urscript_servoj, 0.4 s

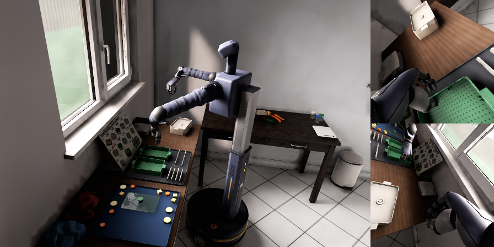R joints 72 23 -58 44 94 -77 -64, 680 -165 289, 0 0 -100, 22 98 0, 14, tips 15 32 125, 21 61 125, 4 61 126, -12 62 122, -28 63 109. L joints 58 63 -94 98 77 -44 -23, 428 306 84, -16 28 -95, -47 82 32, 20, tips 15 -29 124, 24 -64 125, 7 -64 125, -10 -40 66, -21 -39 59. Torso joints 853. Base. Camera -734 1555 1119, 53 -72 -45, -79 -61 5
servoj([1.2595, 0.3964, -1.0062, 0.7703, 1.6323, -1.3518, -1.1190]) # right
rq_move(219) # right
set_thumb([0.015, 0.032, 0.125]) # right
set_index([0.021, 0.061, 0.125]) # right
set_middle([0.004, 0.061, 0.126]) # right
set_ring([-0.012, 0.062, 0.122]) # right
set_little([-0.028, 0.063, 0.109]) # right
servoj([1.0036, 1.0910, -1.6372, 1.7126, 1.3388, -0.7595, -0.4083]) # left
rq_move(202) # left
set_thumb([0.015, -0.029, 0.124]) # left
set_index([0.024, -0.064, 0.125]) # left
set_middle([0.007, -0.064, 0.125]) # left
set_ring([-0.010, -0.040, 0.066]) # left
set_little([-0.021, -0.039, 0.059]) # left
set_torso([0.853])
set_base([0.000, 0.000, 0.0000])

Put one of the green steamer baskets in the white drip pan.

servoj([1.2592, 0.3969, -1.0063, 0.7714, 1.6321, -1.3516, -1.1185]) # right
rq_move(220) # right
set_thumb([0.015, 0.033, 0.124]) # right
set_ring([-0.012, 0.061, 0.122]) # right
servoj([1.0001, 1.0923, -1.6384, 1.7018, 1.3518, -0.7621, -0.4338]) # left
rq_move(201) # left
set_middle([0.007, -0.065, 0.125]) # left
set_little([-0.021, -0.039, 0.058]) # left
set_base([0.000, 0.000, -0.0001])
